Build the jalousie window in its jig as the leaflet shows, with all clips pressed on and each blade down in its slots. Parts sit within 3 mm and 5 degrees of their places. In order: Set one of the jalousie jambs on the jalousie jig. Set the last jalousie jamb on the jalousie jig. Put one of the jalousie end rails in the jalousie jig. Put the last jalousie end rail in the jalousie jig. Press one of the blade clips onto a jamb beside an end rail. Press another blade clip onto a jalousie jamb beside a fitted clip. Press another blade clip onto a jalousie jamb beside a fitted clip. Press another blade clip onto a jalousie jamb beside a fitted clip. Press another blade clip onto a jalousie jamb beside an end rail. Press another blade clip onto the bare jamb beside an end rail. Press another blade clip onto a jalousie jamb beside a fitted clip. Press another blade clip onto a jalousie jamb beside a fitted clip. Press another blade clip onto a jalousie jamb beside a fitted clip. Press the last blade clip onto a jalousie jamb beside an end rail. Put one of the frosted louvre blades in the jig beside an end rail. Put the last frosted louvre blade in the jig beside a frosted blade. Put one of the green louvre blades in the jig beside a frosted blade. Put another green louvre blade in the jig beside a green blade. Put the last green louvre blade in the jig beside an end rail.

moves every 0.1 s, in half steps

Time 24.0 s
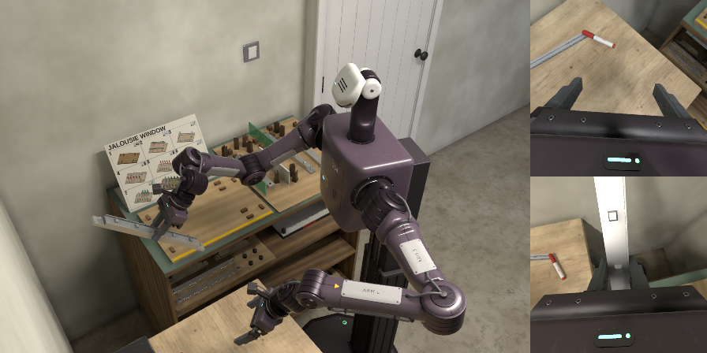C539 R411768513436574478462494592030e487763581 L482792449438577517526500596110e596725413

R475476546492532503500e525534493
R483480545492528503500e516526514
R484484546491526505500e508518527
R484486547493524506500e503512534
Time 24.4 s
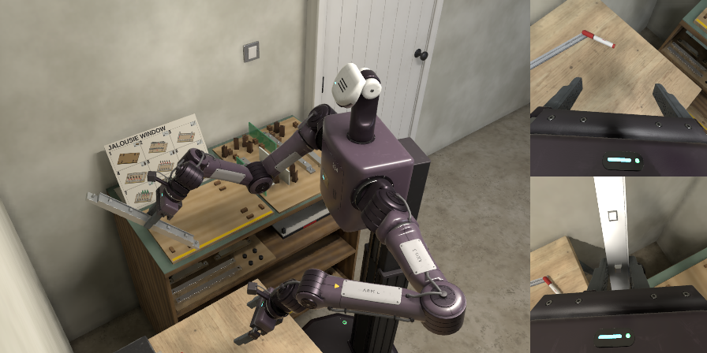C539 R406765522433573487481500598030e492770582 L482792449438577517526500596110e596726413

R485490550494526504500e502510536
R486494551493526506500e499506541
R489500554493526506500e498504545
R489502559493528506500e498500545
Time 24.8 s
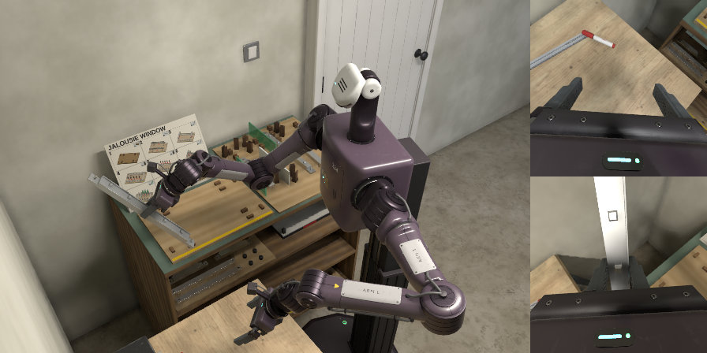C539 R403764532429570498501504600030e493772590 L482792449438577517526500596110e596725413

R493506560493528506500e498498545
R497508562493528506500e500498546
R499510561495526507500e500496546
R501514557496524505500e500496544
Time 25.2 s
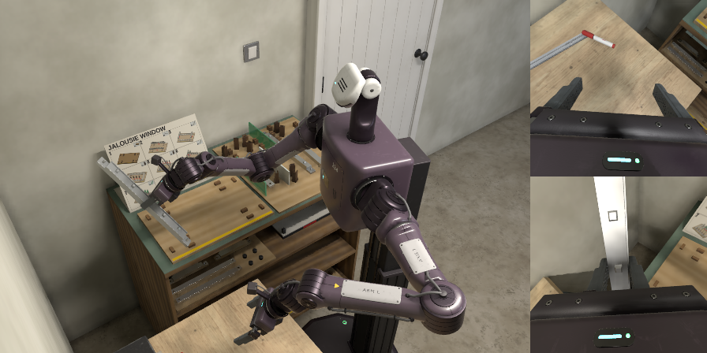C539 R401766547427567511525510596030e493772601 L482792449438577517526500596110e596725413

R503516554496522505500
R505516548496520505500
R506512540498516505500
R506508531498512504500
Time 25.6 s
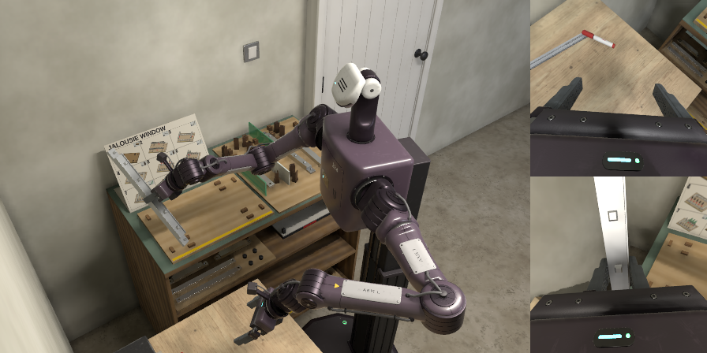C539 R401770557427565521538514591030e494772610 L482792449438577517526500596110e596726413

R506506522499508502500
hold
hold
hold
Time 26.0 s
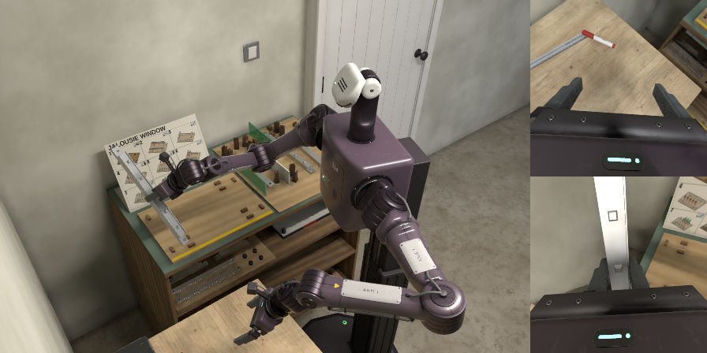C539 R402771559427565523541515590030e495771612 L482792449438577517526500597110e596725413

hold
hold
R504496506
hold
hold
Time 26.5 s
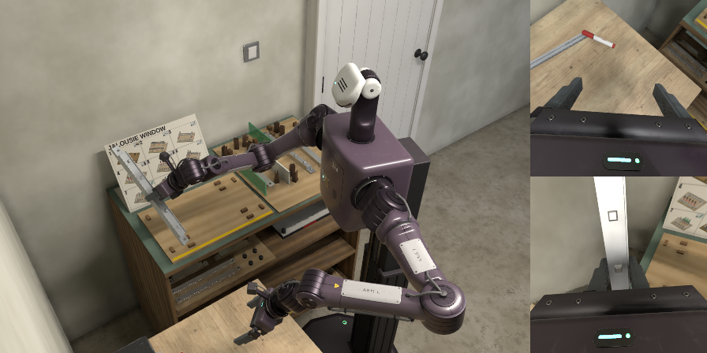C539 R402771560427565523541515590030e495772612 L482792449438577517526500596110e596725413

hold
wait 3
Re492492499
R503498503
R502508516499496497500
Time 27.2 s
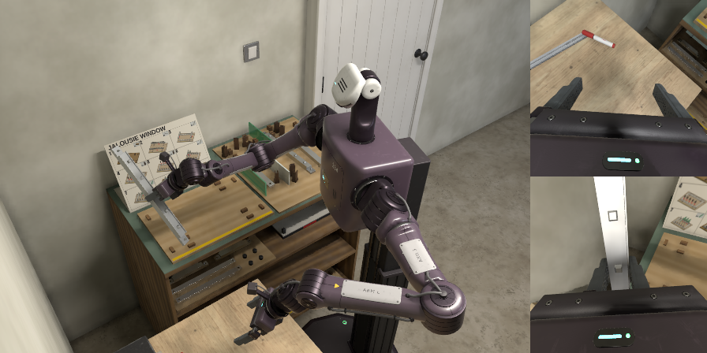C539 R402771560427565522541515590030e494771612 L482792449438577517526500596110e596726413

R498516530499490493500
R495534552497480488500
R494546574498474486500
R496558588500470480500
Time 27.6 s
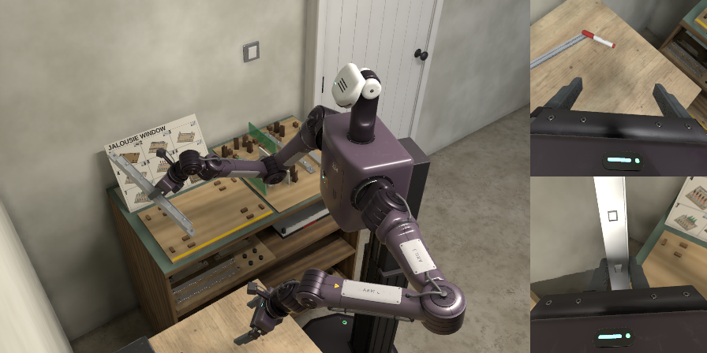C539 R400779570431572511529513595030e505782608 L482792449438577517526500596110e596726413

R498562593499468478500
R503566597500468476500
R508564597504468476500
R512562597506468476500
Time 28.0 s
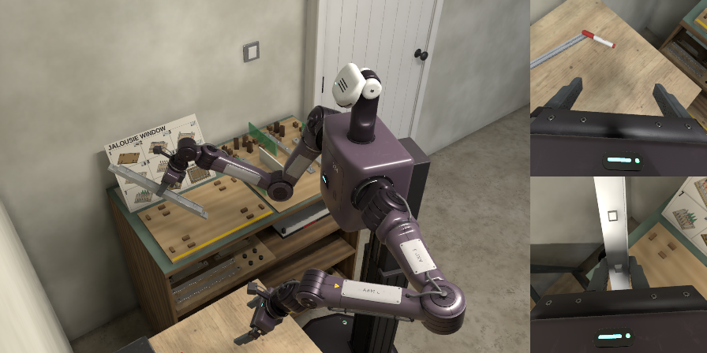C539 R401795594447585494502508600030e512788592 L482792449438577517526500596110e596726413

R516562599505468474500
R520560598507468475500
R523560597509470475500
R527560597511470474500
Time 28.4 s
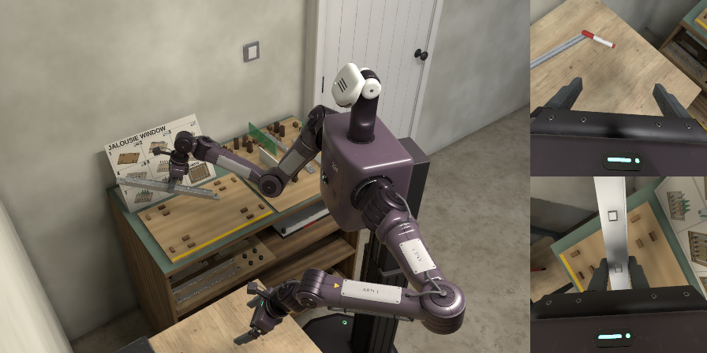C539 R405808612464593489481505598030e506784592 L482792449438577517526500596110e596726413

R532558597511468474500
R536560597513468475500
R539558596515470476500
R540556592517472477500
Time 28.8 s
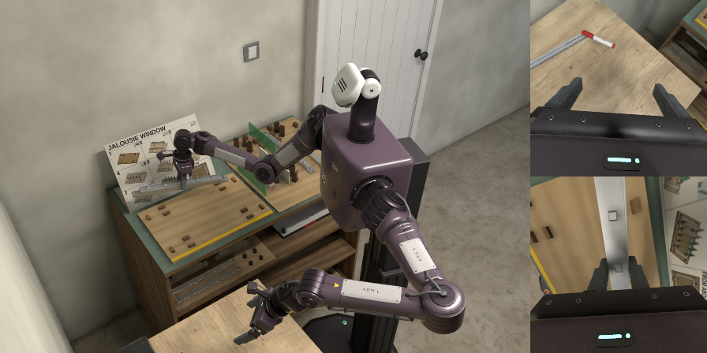C539 R413824636489599493456501590030e502780606 L482792449438577517526500596110e596726413

R538550582515474480500
R531536559511480485500
R521520537508488491500
R512506516504494495500
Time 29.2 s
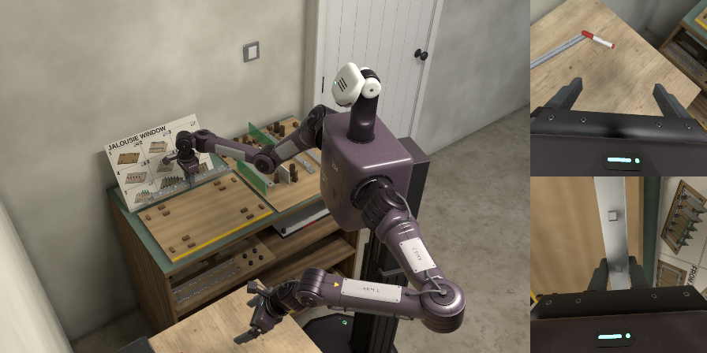C539 R419832648500600500444500583030e502777617 L482791449438577517526500596110e596726413

R505498502
hold
hold
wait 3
R503496497
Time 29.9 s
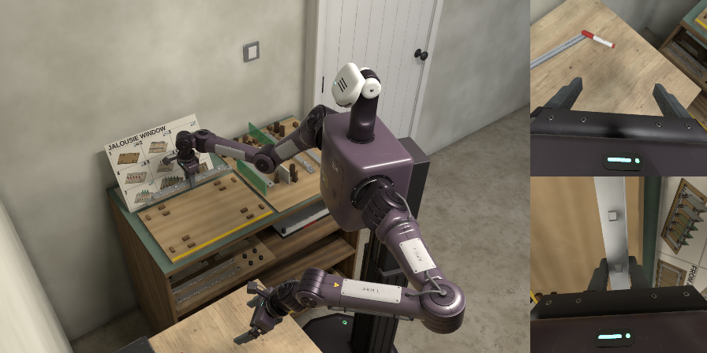C539 R419832648500600500444500583030e502777617 L482792449438577517526500596110e596726413

hold
R503498497
hold
R503496499
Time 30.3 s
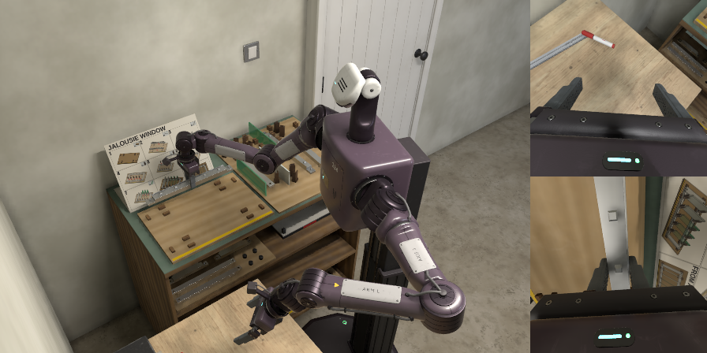C539 R419832648500600500444500583030e502777617 L482792449438577517526500596110e596726413

R502508501
R502532501
R502548501503498499500
R503548499
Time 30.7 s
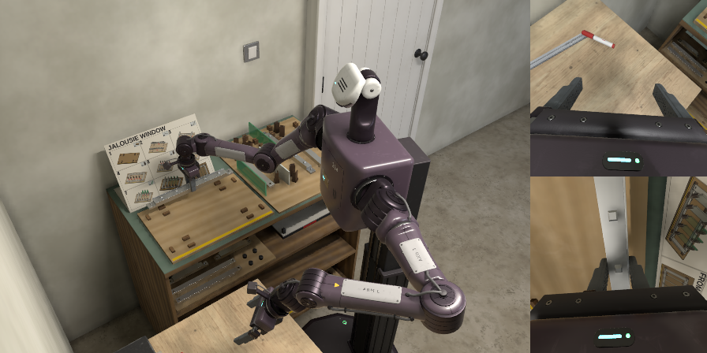C539 R418839648501600500443500582030e502776619 L482792449438577517526500596110e596726413

R504538500
R504528500
R503520499
R503514499
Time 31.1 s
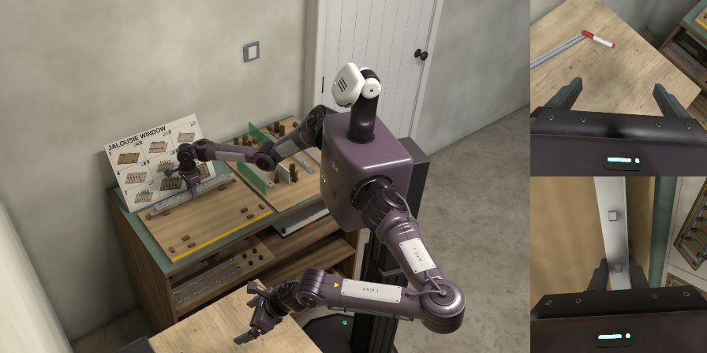C539 R419847648501600501443500582030e502775620 L482792449438577517526500596110e596726413

R503512499
R503510499
R503508499
R504506500
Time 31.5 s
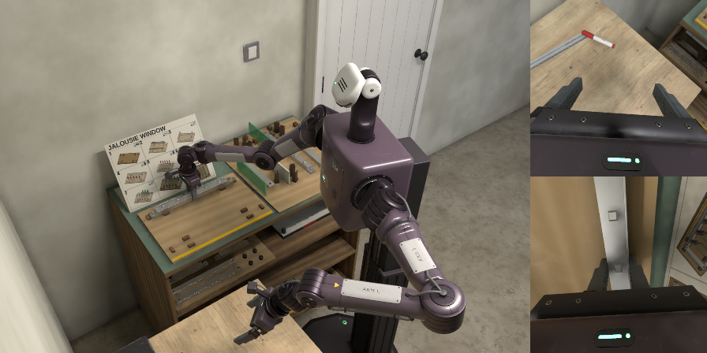C539 R418849648501600501443500582030e501775620 L482792449438577517526500596110e596726413

R504508500
hold
R503498499
hold
hold
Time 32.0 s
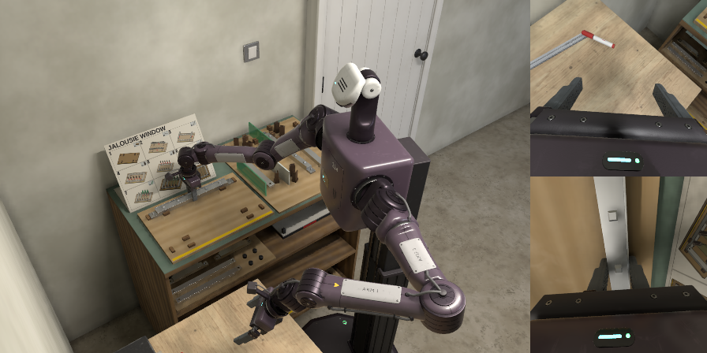C539 R418851648500600501443500582030e501774620 L482792449438577517526500596110e595726413

R503498499500500500514
hold
hold
hold
hold
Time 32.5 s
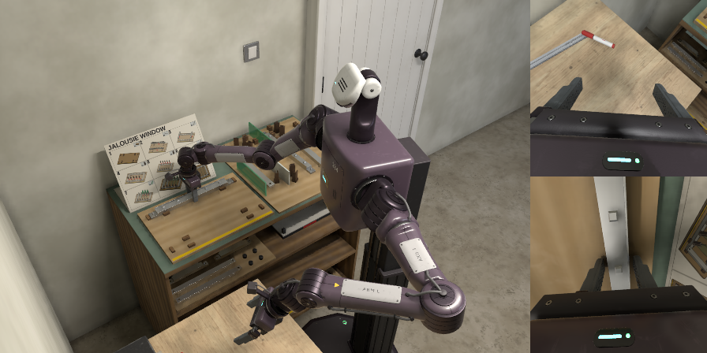C539 R418851648500600501443500582044e501774620 L482792449438577517526500597110e596726413

hold
hold
hold
R504480500
R504456502
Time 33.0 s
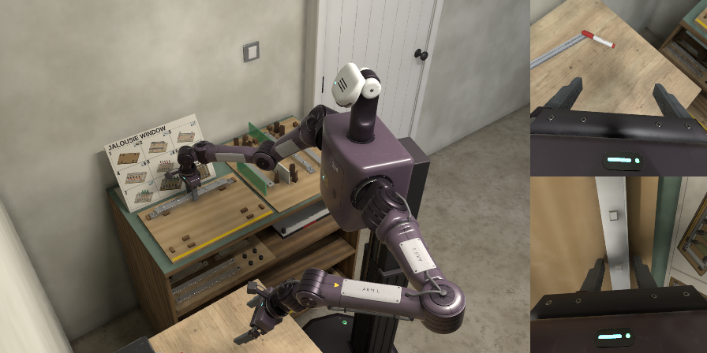C539 R418849648500600501443500582044e501775620 L482792449438577517526500596110e596726413

R505428504500498500500
R511412516500494500500
R528430550500482500500
R546458584498470499500
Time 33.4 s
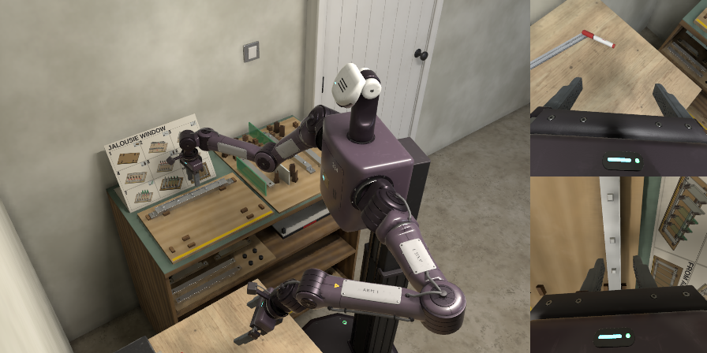C539 R423833655500600501435499576044e503777620 L482792449438577517526500596110e596726413

R556474601498464499500
R562482602500462500500
R567482597500462500500
R570482594501462498500
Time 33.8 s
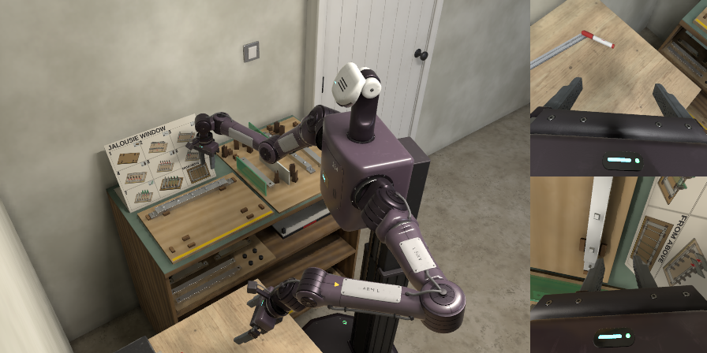C539 R434829675500600500418500557044e507775629 L482791449438577517526500596110e596726413

R574482589501462498500
R580484586500462500500
R584484583500462500500
R590488579500462500500
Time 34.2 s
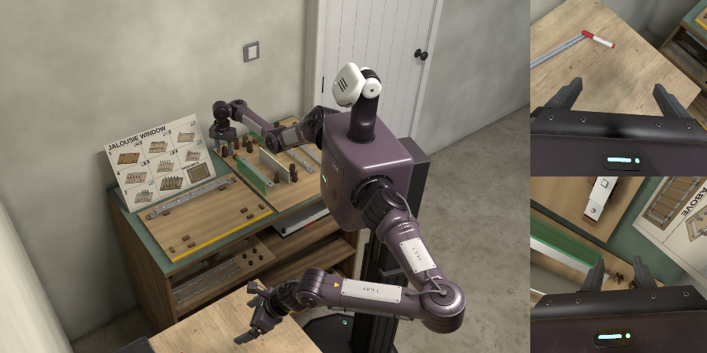C539 R454826697500600500404500527044e513771639 L482792449438577517526500596110e595726413

R591492575500462500500
R594496570501462498500e541484540
R598496565501462498500e542492529
R602498560500462500500e542500523
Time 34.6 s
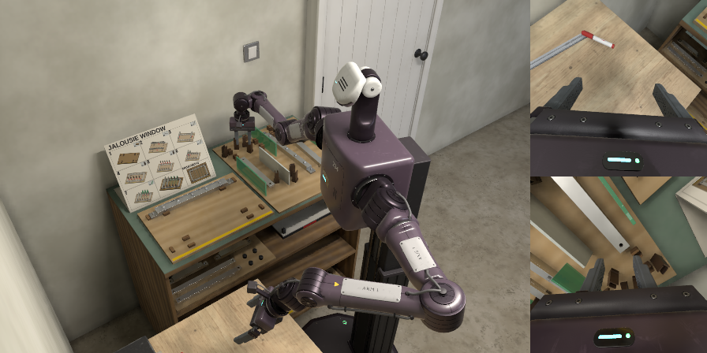C539 R475825713500600500400500497044e522768648 L482791449438577517526500596110e595725413

R604498557500460500500e545504517
R606496553501460498500e544504515
R611498546501462498500e545504513
R613500541501462498500e547504512
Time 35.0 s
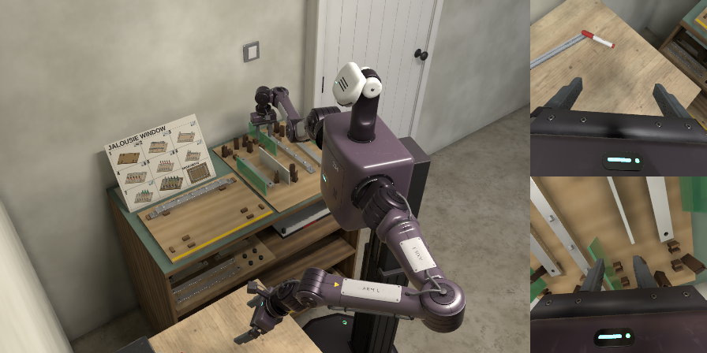C539 R499825724500600500406500467044e532769652 L482792449438577517526500596110e595725413

R611506536501462498500e551504509
R605520529501464498500e557502510
R583550519501472498500
R556570512500482500500
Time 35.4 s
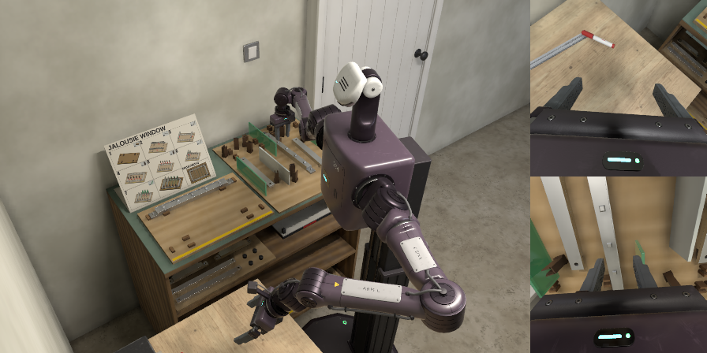C539 R519833730500600499416500445044e544769654 L482791449438577517526500596110e595725413

R537562505500490500500
R521542503503494499500
R509520500
hold
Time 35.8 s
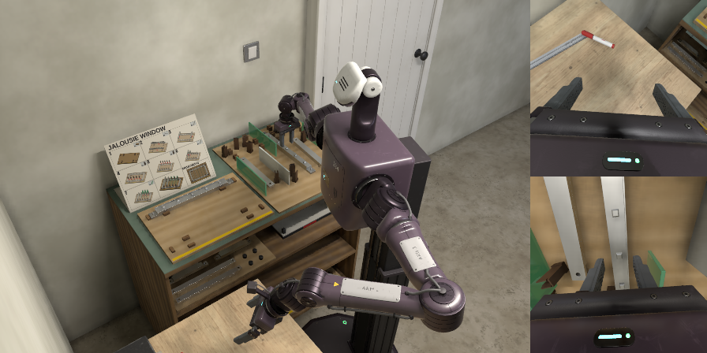C539 R522841731501600500419501442044e549768655 L482792449438577517526500596110e595725413

R503498499
hold
R503502499
R501518498499500502500
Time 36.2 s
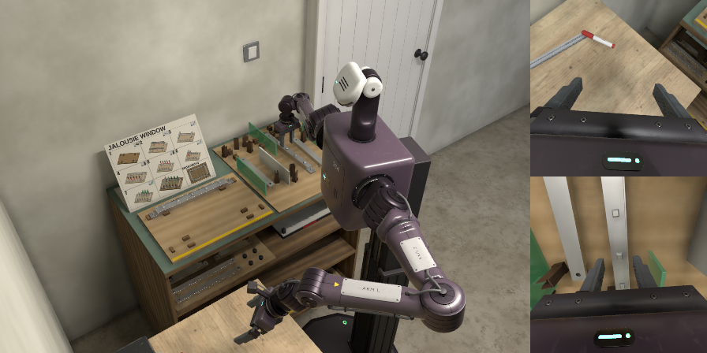C539 R523841731501600500419501442044e549768655 L482792449438577517526500596110e595725413

R502534496
R502534496
R501528498
R501524498
